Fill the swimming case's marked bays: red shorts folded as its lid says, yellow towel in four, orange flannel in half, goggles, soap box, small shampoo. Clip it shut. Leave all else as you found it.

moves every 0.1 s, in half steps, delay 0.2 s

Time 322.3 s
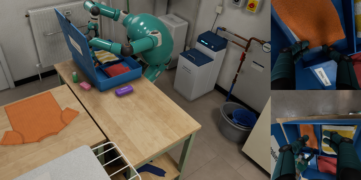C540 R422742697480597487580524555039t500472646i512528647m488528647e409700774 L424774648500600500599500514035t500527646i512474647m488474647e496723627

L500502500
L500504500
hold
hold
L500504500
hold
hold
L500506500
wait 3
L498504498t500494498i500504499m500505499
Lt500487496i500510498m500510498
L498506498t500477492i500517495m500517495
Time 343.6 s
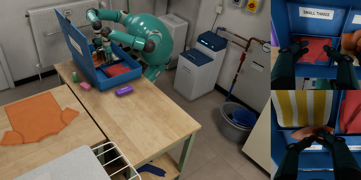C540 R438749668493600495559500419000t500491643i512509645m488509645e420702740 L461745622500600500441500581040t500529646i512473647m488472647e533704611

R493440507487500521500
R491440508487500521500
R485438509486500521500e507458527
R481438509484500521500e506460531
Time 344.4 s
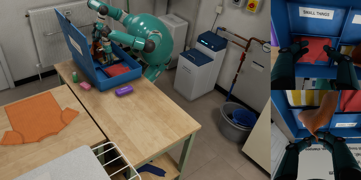C540 R432725671464590475559501419000t500492643i512509645m488509645e422687752 L461745622500600500441500581040t500529646i512473647m488472647e533704611

R483446507482500524500
R481446508484500523500
R483444507482502526500
R483440509482502526500
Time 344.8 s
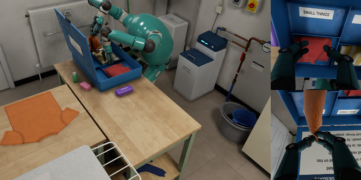C540 R428713672450579464559500419000t500492643i512509645m488509645e423682758 L461745622500600500441500581040t500529646i512473647m488472647e533704611

R486440511482500526500e508476531
R486440511482500526500e501488526
R487442508482500526500e494502513
R487450504482500524500
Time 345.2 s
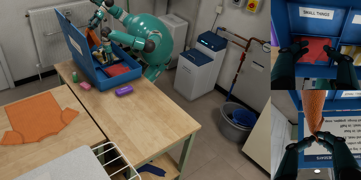C540 R424700674436562454559501419000t500492643i512509645m488508645e424678763 L461745623500600500441500581040t500529646i512473647m488472647e533704611

R492470501488500514500
R496488501
R500498498500500502500
hold
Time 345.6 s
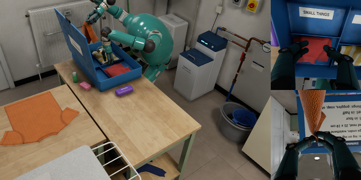C540 R422692675430551449559500419000t500492642i512509645m488508645e423678765 L461745622500600500441500581040t500529646i512473647m488472647e533704611

hold
hold
hold
hold
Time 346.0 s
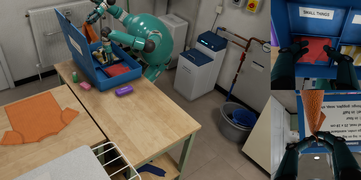C540 R422692674430550450559501419000t500492642i512509645m488508645e423678765 L461745622500600500441500581040t500529646i512473647m488472647e533704611

hold
hold
hold
hold
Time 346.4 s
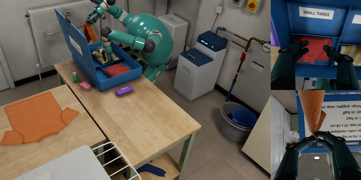C540 R423692674430550450559501419000t500492642i512509645m488508645e423678765 L461745622500600500441500581040t500529646i512473647m488472647e533704611

hold
hold
hold
hold
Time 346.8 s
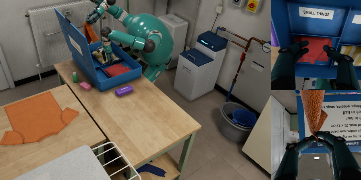C540 R423692674430550450559501419000t500492642i512509645m488508645e423678765 L461745622500600500441500581040t500529646i512473647m488472647e533704611

hold
B500502500
B500504500
L500500498 B500506500
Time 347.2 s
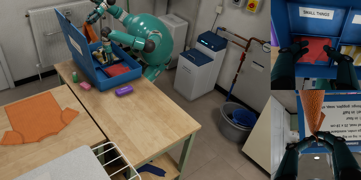C540 R423692674430550450559501419000t500492642i512509645m488508645e423678765 L462745622500600500441500581040t500529646i512473647m488472647e533704611

B500509500
B500511500
B500513500
B499516500
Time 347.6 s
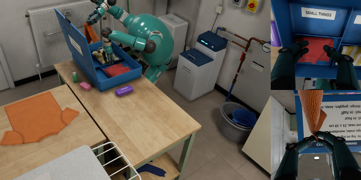C540 R425692671430550450559501419000t500492642i512509645m488508645e425678762 L463745619500600500441500581040t500529646i512473647m488472647e535704608

B499518500
R502500500 B500520500
B500522500
B500524500
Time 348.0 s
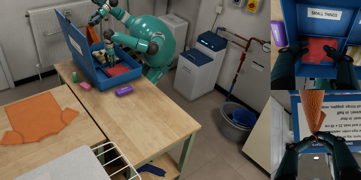C540 R429692665430550449559501419000t500492642i512509645m488508645e430678756 L468745613500600500441500581040t500529646i512473647m488472647e539704602

B500525500
B499527499
B499529499
B499531500
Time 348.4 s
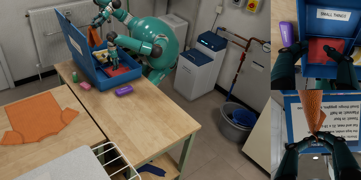C540 R435692657430550450559501419000t500492642i512509645m488508645e436678747 L474745604500600500441500581040t500529646i512473647m488472647e546704593

B500532500
B500534500
B500535500
B499536500
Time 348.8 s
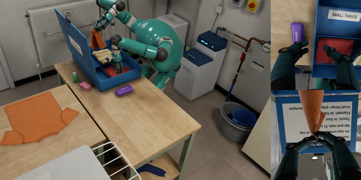C540 R443692645430550450559501419000t500492642i512509645m488508645e444678736 L482745593500600500441500581040t500529646i512473647m488472647e553704582

B499537500
B499538500
B499539499
B499540499
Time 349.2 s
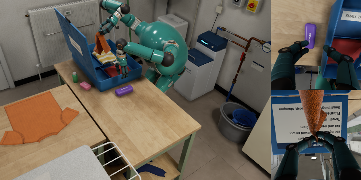C540 R454692631430550450559501419000t500492642i512509645m488508645e453678723 L492745579500600500441500581040t500529646i512473647m488472647e563704569

B500540500
B500541500
B499541500
B499541500
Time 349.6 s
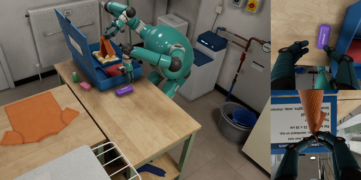C540 R462692619430550450559501419000t500492642i512509645m488508645e463678709 L501745566500600500441500581040t500529646i512473647m488472647e573704555

B499541500
B500541499
B500540499
B499540500
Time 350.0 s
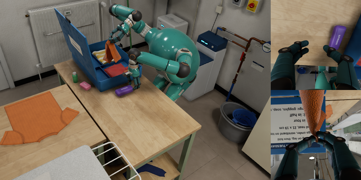C540 R473692604430550450559501419000t500492642i512509645m488508645e474678695 L511745552500600500441500581040t500529646i512473647m488472647e583704540

B499540500
B499539500
B499538500
B499537500
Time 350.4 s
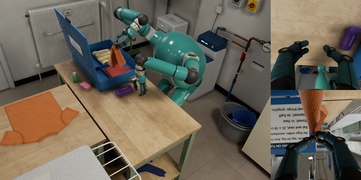C540 R483692590430550450558501419000t500492642i512509645m488508645e483678681 L521745538500600500441500581040t500529646i512473647m488472647e592704527

B500536500
B500535500
B500534499
B499533499
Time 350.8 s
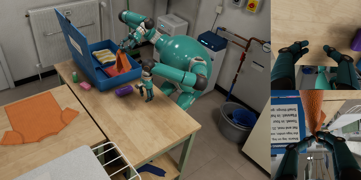C540 R491692578430550450558501419000t500492642i512509645m488508645e492678668 L530745525500600500441500581040t500529646i512473647m488472647e601704514

B499531500
B499529500
B500527500
B500525500
